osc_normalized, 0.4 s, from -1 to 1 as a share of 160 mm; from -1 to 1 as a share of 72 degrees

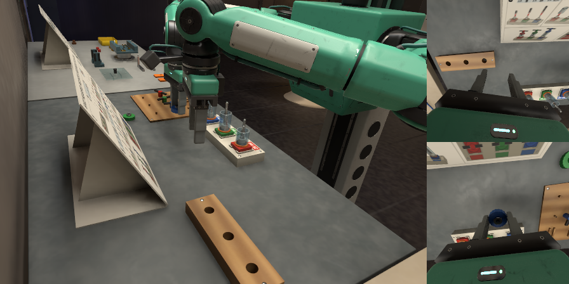R 561 -121 107, 1 0 -100, 4 -100 0, 41. L 646 178 185, 0 0 -100, -26 -96 0, 49. Base. Camera 888 658 453, -45 -76 -48, -88 47 7

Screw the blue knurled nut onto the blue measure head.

[-0.501, -0.156, 0.382, 0.001, -0.001, 0.436, 0.44, 0.000, 0.000, 0.000, 0.000, 0.000, 0.000, 0.11, 0.000, 0.000, 0.000]
